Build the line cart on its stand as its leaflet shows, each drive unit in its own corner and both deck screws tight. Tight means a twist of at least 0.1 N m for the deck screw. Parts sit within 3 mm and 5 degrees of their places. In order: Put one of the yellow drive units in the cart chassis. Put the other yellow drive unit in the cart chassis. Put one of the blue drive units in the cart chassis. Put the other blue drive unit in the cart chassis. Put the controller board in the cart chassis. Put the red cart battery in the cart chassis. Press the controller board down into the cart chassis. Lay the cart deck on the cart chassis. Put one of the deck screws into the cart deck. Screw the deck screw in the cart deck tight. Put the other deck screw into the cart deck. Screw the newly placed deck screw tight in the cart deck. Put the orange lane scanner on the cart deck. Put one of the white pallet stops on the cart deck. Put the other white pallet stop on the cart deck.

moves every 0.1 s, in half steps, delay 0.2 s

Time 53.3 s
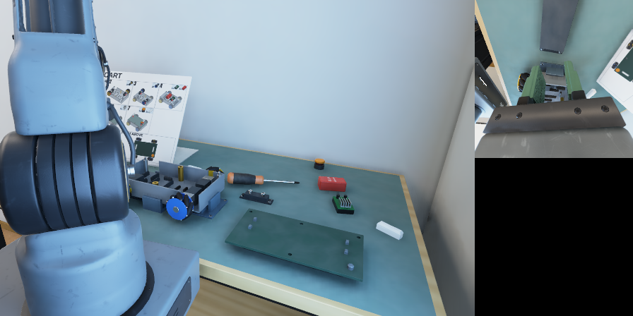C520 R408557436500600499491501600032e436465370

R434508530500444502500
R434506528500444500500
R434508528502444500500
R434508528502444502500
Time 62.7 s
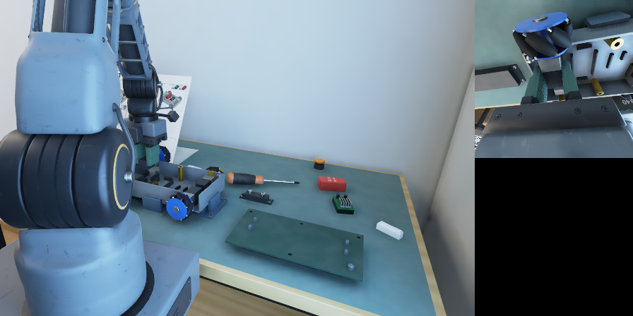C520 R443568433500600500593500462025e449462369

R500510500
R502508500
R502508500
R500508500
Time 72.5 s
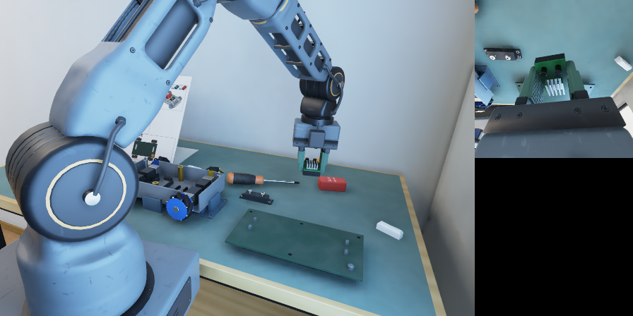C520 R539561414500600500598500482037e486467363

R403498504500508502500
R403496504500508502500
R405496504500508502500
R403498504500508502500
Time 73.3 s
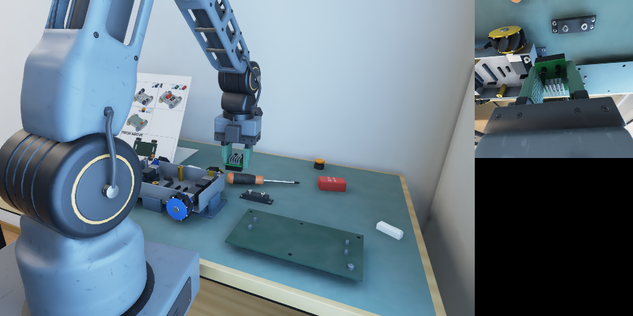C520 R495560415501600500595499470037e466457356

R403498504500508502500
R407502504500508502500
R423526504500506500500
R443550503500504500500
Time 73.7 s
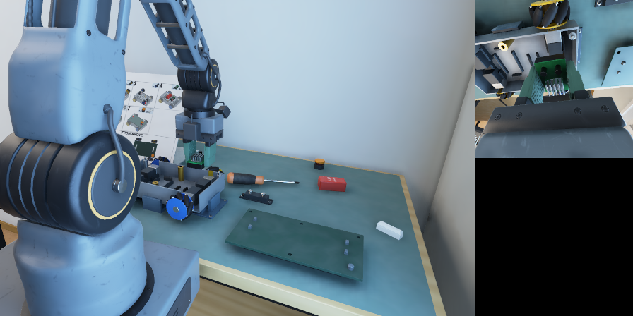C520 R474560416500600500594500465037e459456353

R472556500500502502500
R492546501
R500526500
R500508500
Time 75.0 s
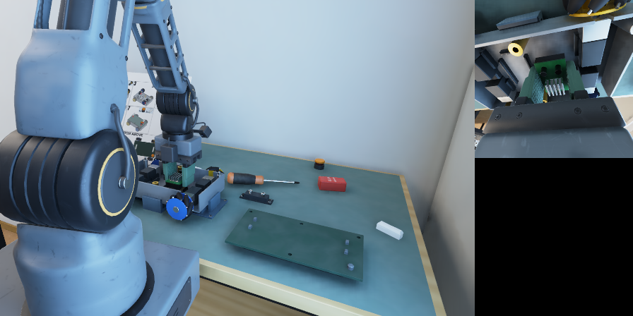C520 R467573416500600500593500463037e458459362

R500506500
R500506500
R500508500
R500508500
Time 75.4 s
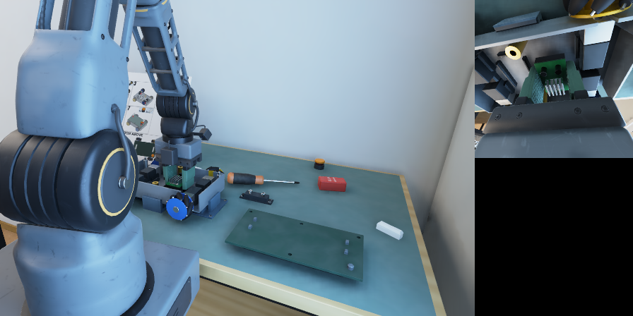C520 R467575416500600500593500463037e458459363

R500506500
R500506500
R500508500
R502508500
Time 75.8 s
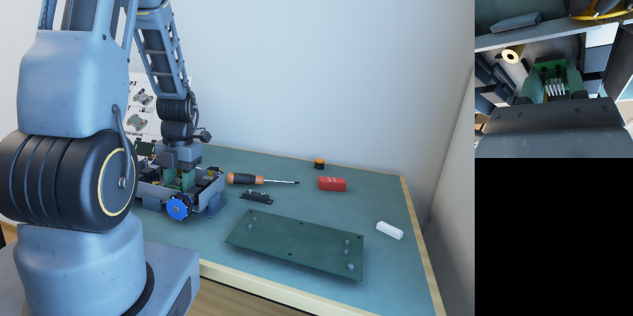C520 R467577416500600500593500463037e458460365

R500508500
R500506500
hold
hold
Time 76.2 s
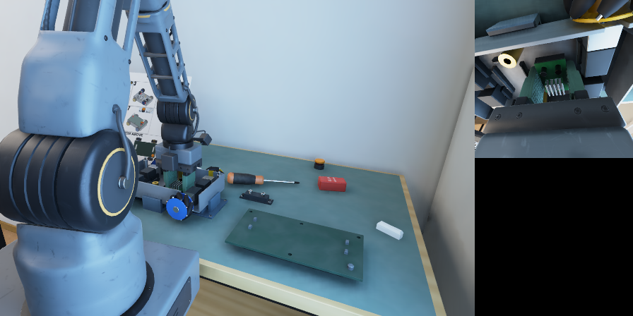C520 R467578416500600500593500463037e459461366

R500500500
R500496500
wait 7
R500496500500502500514
R500498500500502500508
hold
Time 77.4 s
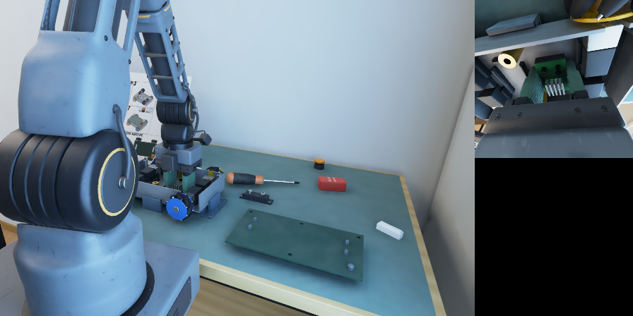C520 R467578416500600500593500463037e459461366

hold
hold
hold
hold
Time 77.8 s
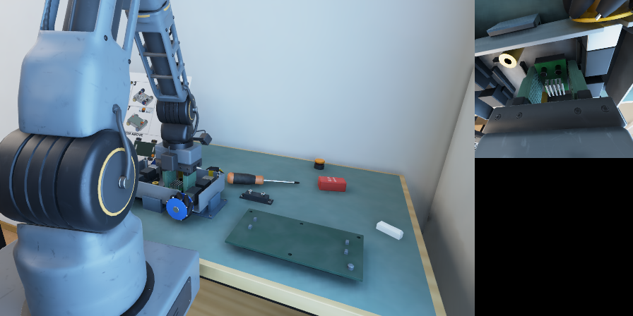C520 R467578416500600500592500462045e459461366

hold
R500482500
R500460500
R500440498
R504428501500498500500
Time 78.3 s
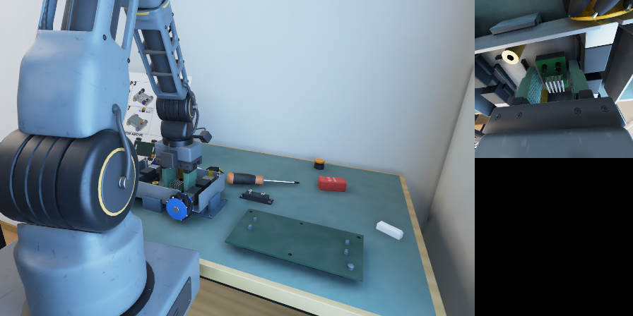C520 R467573416500600500592500462045e458459362

R524440505500488500500
R545462510500476500500
R564484516500466500500
R574498518498458500500
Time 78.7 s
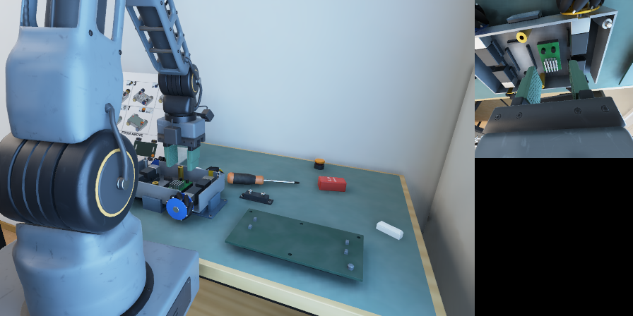C520 R472561417500600501596500471045e458456354

R578502518498456500500
R580502520500456500500
R580502518500456500500
R580502518500456498500
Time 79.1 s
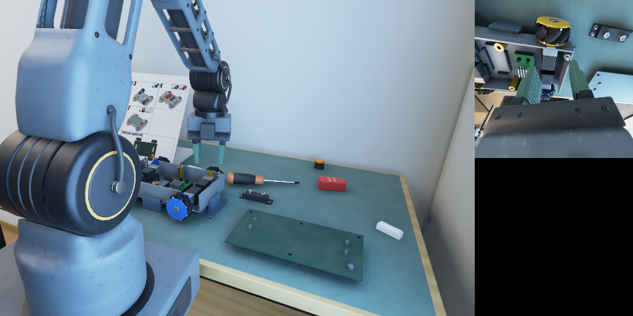C520 R489560422499600500600501503045e465459360

R580502518500456498500
R580502518500456500500
R580502518500456500500
R580502518500456498500
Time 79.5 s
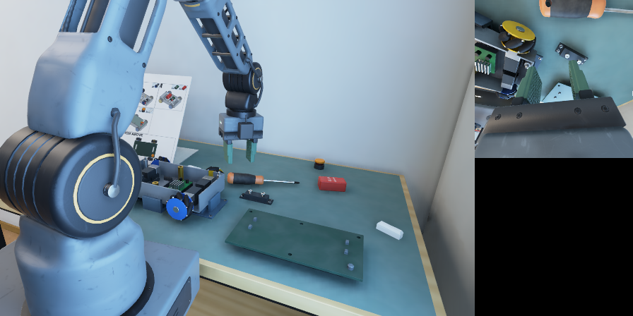C520 R507561426499600500593501537045e473463365

R580500518500456498500
R580500518500458500500
R580500518502458500500
R580502520502456498500
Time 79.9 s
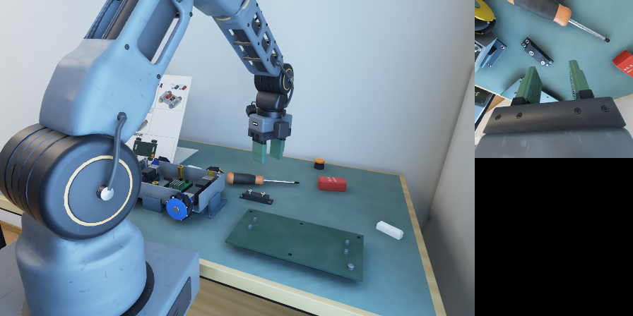C520 R525561430499600499576501565045e482469370

R580502520500456498500
R580502518500456498500
R580502518500456500500
R578502518500456500500
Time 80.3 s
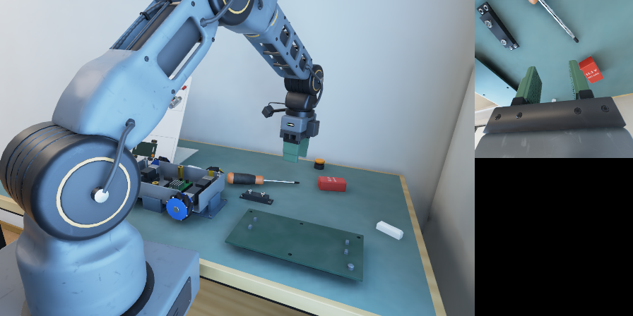C520 R543561434500600500549500587045e492478375

R576504518500456498500
R573506515502458498500
R561522514502468500500
R545540512500482500500
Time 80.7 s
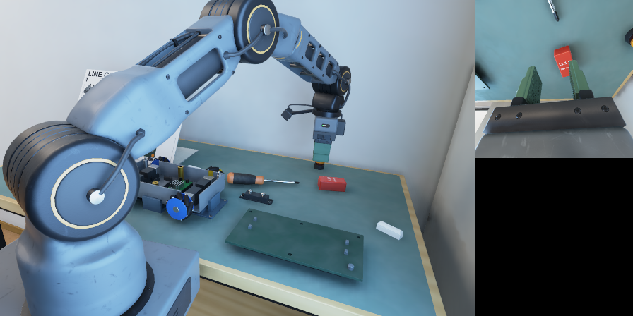C520 R560562438500600500518500598045e502492379

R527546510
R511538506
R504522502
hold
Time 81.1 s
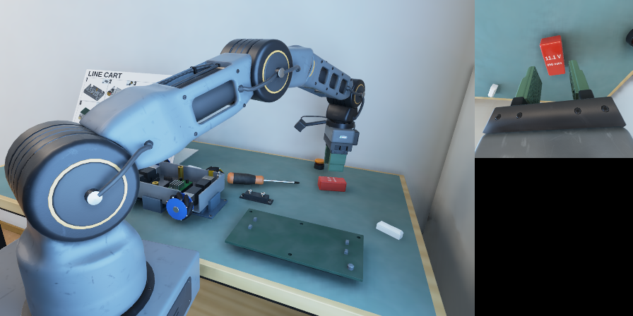C520 R567571440500600500510501600045e507505382

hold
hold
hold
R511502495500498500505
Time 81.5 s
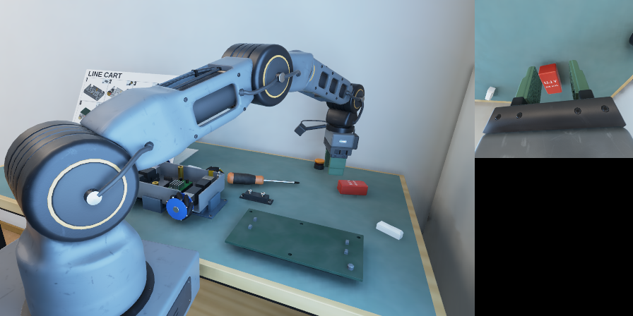C520 R567572440500600500510500600045e507505382

R521502491
R534504486500496500500
R542506483500494500500
R544510484500494500500
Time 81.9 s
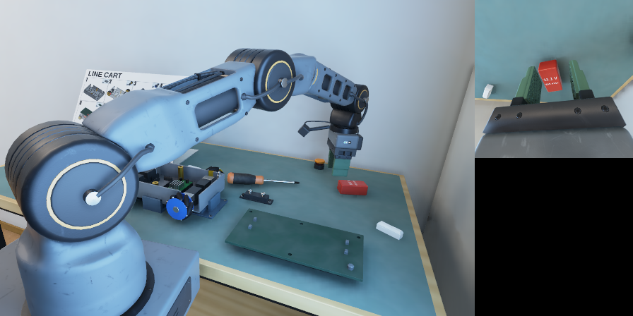C520 R571572438500600500508500600050e509509382

R541512483500496500500
R524518489
R508522497
R502512500e498506498
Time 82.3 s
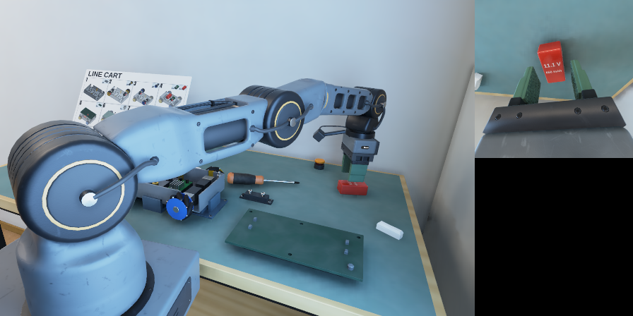C520 R579575434500600500505500600050e514525381

R500504500e498492498
Re498494498
hold
R502500502
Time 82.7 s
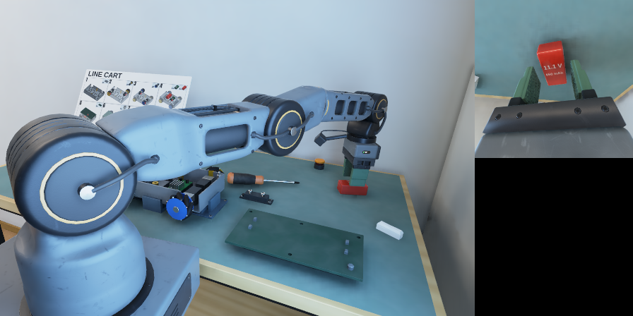C520 R579577434500600500505500600050e514526381

R500510500
R500520500
R500524500
R502522500
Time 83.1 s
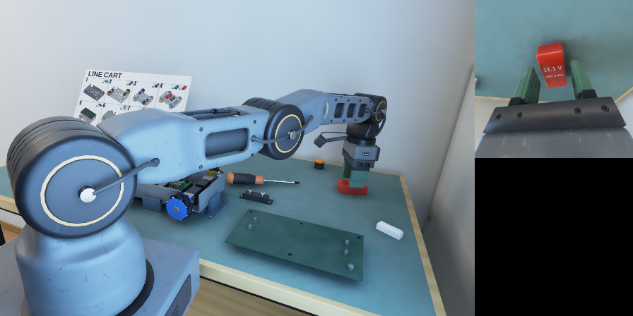C520 R579579435500600500505500600050e514528381

R502514500
Re500488500
Re500484500
Re500482500
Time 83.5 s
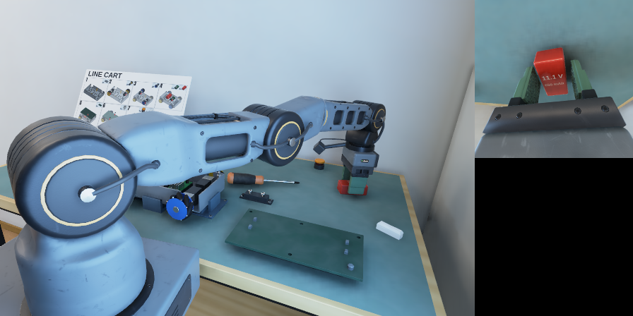C520 R580582434500600500505500600050e514531381

Re500482500
Re500482500
R500500500500500500460
R500500500500500500460
R500500500500500500460
hold
R500500500500500500460
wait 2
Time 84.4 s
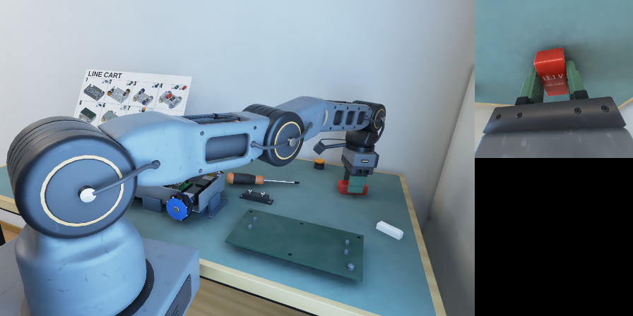C520 R580582434500600500505500600035e514531381

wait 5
R498484498
R494464497
R481446491500506498500
R466436485500514500500
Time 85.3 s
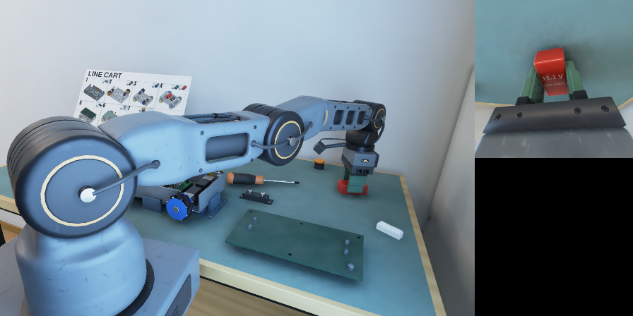C520 R579580434500600500505500600035e514523381

R458436482500518500500
R454442482500520500500
R446450483500518502500
R439460486500516502500
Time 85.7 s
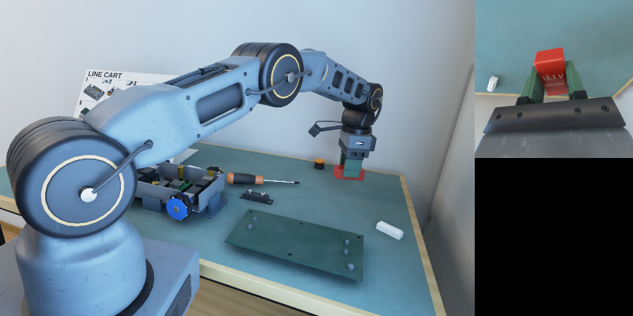C520 R572567431501600500516500599035e507496377

R435474490500526500500
R432486493498538500500
R430494495498538502500
R426496496500534502500
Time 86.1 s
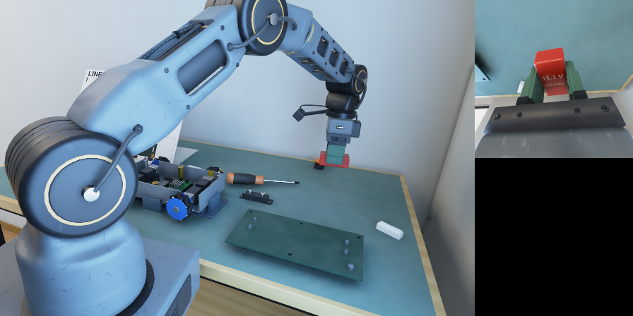C520 R558559428501600500534499594035e498481373

R424496496500532502500
R424496494500532500500
R424498496500532500500
R424498496500532502500
